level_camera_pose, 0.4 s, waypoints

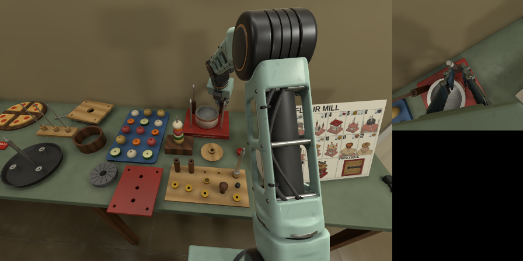R 125 527 691, 18 88 43, 93 -1 -36, 20. Base. Head 4 46. Camera 637, 0 72 69, 100 0 0
R531632423518588543593499464020 B500500500 E500500

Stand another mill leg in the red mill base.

R531635423518589543593498464010 E501500
